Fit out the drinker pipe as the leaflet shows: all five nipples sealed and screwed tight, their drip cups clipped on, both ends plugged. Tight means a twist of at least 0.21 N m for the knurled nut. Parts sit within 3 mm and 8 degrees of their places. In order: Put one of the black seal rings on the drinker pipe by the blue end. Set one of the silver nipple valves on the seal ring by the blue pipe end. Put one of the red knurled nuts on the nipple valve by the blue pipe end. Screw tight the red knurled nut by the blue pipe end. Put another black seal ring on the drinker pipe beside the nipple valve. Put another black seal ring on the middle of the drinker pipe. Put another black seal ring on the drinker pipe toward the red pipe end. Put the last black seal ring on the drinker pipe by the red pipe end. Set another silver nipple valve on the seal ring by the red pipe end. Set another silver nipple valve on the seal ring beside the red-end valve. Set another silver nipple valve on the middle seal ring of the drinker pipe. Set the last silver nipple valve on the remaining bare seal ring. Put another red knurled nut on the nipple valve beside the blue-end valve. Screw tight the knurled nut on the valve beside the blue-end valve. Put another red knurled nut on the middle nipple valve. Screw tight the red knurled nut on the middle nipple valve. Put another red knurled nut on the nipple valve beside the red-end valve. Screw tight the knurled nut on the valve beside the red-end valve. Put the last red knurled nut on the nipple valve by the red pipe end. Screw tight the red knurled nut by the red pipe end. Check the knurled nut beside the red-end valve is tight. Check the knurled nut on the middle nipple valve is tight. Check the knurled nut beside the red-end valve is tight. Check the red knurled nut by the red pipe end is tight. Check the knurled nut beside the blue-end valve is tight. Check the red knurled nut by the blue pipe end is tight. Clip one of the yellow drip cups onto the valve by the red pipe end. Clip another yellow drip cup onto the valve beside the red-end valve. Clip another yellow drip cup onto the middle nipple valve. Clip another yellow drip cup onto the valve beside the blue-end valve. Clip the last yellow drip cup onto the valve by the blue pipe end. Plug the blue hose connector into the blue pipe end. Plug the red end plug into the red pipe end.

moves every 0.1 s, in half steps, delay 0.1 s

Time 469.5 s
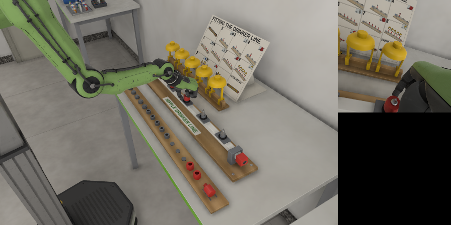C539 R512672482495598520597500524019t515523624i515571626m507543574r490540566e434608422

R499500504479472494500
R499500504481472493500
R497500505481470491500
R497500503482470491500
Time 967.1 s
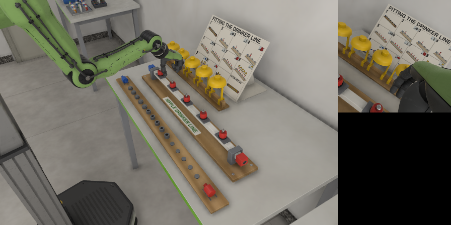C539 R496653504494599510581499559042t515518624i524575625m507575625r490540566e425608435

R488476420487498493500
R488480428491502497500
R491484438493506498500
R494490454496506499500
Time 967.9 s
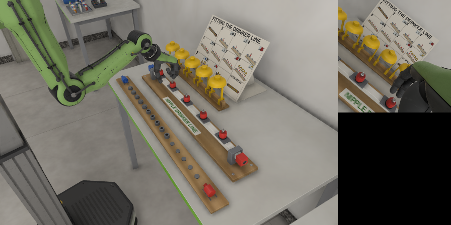C539 R492646480500600500582500557042t515518624i524575625m507575625r490540566e420611418

hold
hold
B504500509
B510500524
R501500504 B516501542
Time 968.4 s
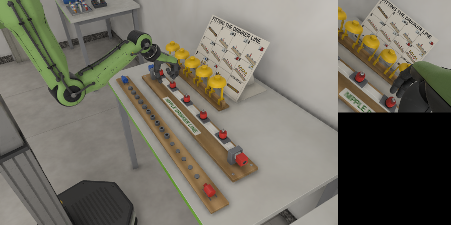C539 R492646480500600500582500558042t515518624i524575625m507575625r490540566e420611418

B522501556
R502502508 B526502566
B528502571
R499500503 B528502572
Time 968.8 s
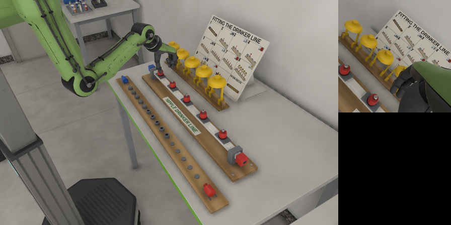C539 R491646504499600500573500569042t515518624i524575625m507575625r490540566e428611432

B527502566
B523501557
B517501543
B511500527
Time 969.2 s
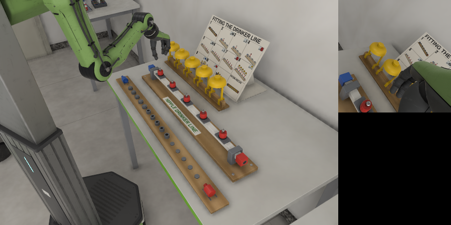C539 R483646534499600500558501581042t515518624i524575625m507575625r490540566e436611451

R498498494
R500498494
hold
hold
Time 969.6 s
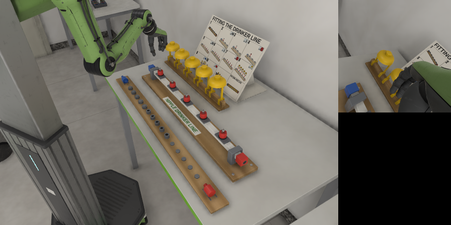C539 R481646541499600500554501584042t515518624i524575625m507575625r490540566e437611456

hold
hold
hold
hold
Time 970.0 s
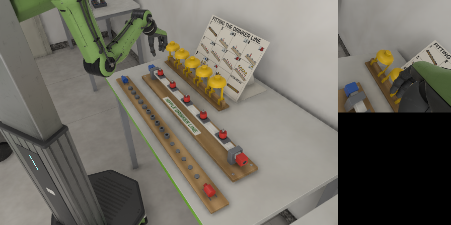C539 R481646541499600500554500584042t515518624i524575625m507575625r490540566e437611456

hold
R500506500e500506500
R500522500e500522500
R500538500e500538500
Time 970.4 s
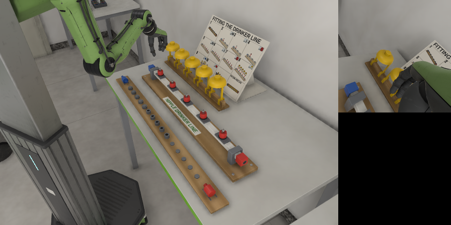C539 R481646541499600500554500584042t515518624i524575625m507575625r490540566e437612456

R500546500e500546500
R500540500e501542502
R500526500e500530500
hold
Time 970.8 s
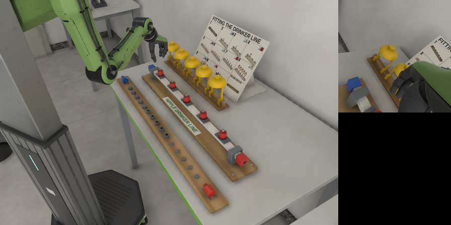C539 R481654541499600500554501584042t515518624i524575625m507575625r490540566e437620456

hold
hold
hold
R500512500499496498500
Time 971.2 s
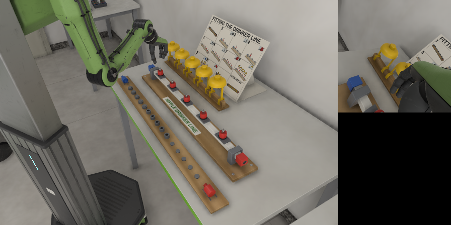C539 R481656541500600500554500584042t515518624i524575625m507575625r490540566e437622456

R500522500496490495500
R499526498495486491500
R499524498495482489500
R499524498494480487500
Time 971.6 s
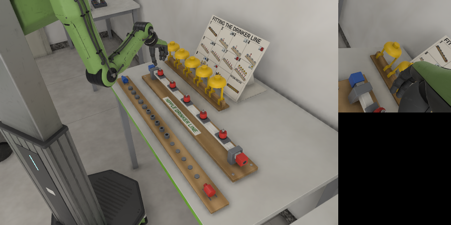C539 R481659541503600498549500587042t515518624i524575625m507575625r490540566e437622455

R497524499494478487500
R497526499494480487500
R498526501496482489500
R500526500498488492500
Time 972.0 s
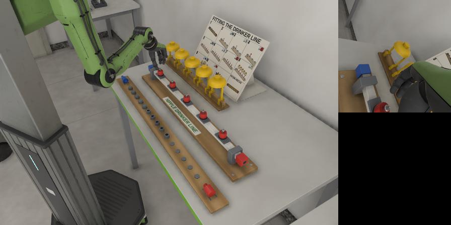C539 R481664540512599495536500593042t515518624i524575625m507575625r490540566e435622455

R497526499499492496500
R497522499499496498500
R499520498
R500518500
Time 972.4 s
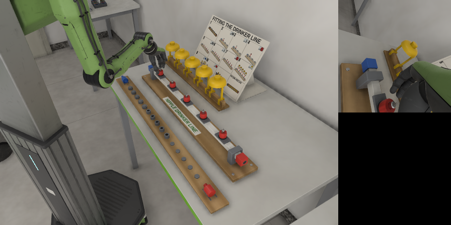C539 R481669540517598494530500595042t515518624i524575625m507575625r490540566e435622454

R500516500
R500510500
hold
hold
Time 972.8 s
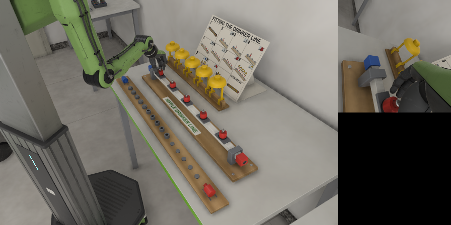C539 R481672540517598494530500595042t515518624i524575625m507575625r490540566e434622454

hold
Rt500504500i500496500m500496500
hold
Rt500504500i500496500m500496500
Rt500503500i500496500m500496500
Rt500503500i500496500m500496500
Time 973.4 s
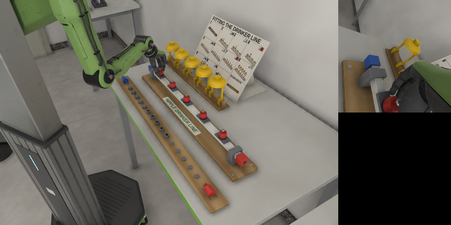C539 R481672540517598494530500595035t515522624i524571625m507571625r490540566e434622454

Rt500503500i500496500m500496500
Rt499503500i500496500m500496500
Rt499504500i500496500m500496500
Rt500504500i500495500m500501500
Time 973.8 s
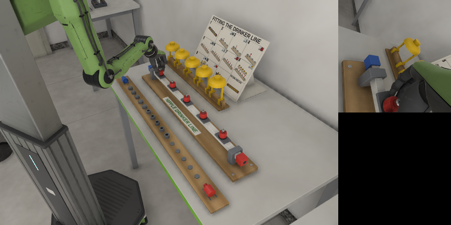C539 R481672540517598494530500595027t515525624i524567625m507567625r490540566e434622454

Rt500504500i500501500
Rt501506499i499497499m499496499
Rt502520493i498489496m499488496r500500497
Rt502522492i498486496m499487495
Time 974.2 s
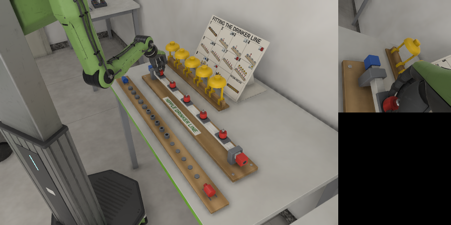C539 R481672540517598494530500595022t515529624i524566625m506566625r490540566e434622454

Rt503524491i498485495m500487495r500500497
Rt503526490i498485495r500500497
Rt503527489m500487495
Rt503528489i497485495r500500497
Rm499486494r500501497
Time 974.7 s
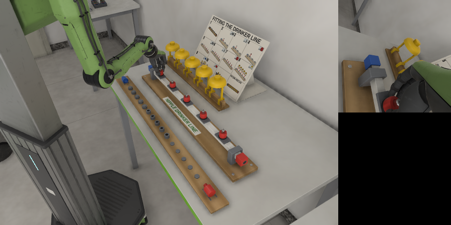C539 R481673540517598494530500595019t515530624i524564625m506564625r490540561e434622454

Rt503529488i497484494
Rm499485493r500501497
Rt504530487i497483494
Rt504531486m500485493r500501498
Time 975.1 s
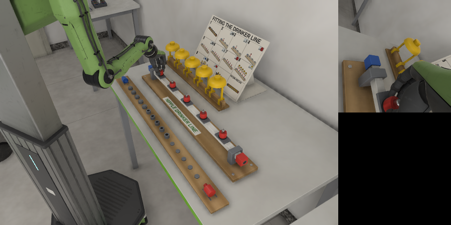C539 R481673540517598494530500595018t515530624i524563625m506564625r490542557e434622454

Rt504532486m500484493
Ri497482494r500501499
Rt505533485i497482493
hold
Rt505534484i497481493m500483492
Rt505535483
Ri497481492m499482491
Rt505536482
hold
R503498501
hold
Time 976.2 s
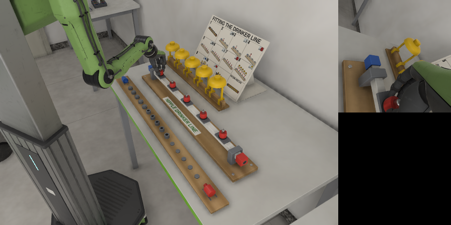C539 R481673540517598494530500595018t514531623i524563625m505564625r490543555e434622454

R503498501501504502500
R503498501502510506500
R504498501502514508500
R504498501503514510500
R504498499505516509500
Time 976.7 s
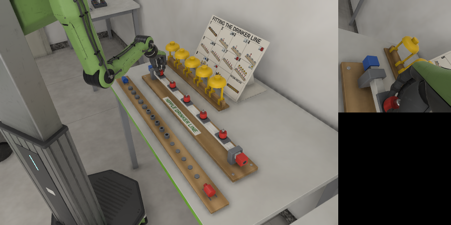C539 R481673540513599495535500594017t513531623i524562624m505564624r490543555e435622454

R504498499505518511500
R504498499505518511500
R506498500505518511500
R506498498505518509500
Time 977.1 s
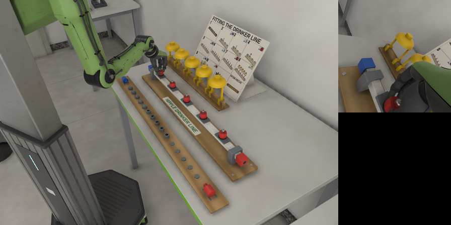C539 R481673540505600497545500589017t511531623i524561624m505564624r490543555e435622454

R506498498505518509500t511536483
R506498498505518509500
R506498498505518511500
R506498498507518510500
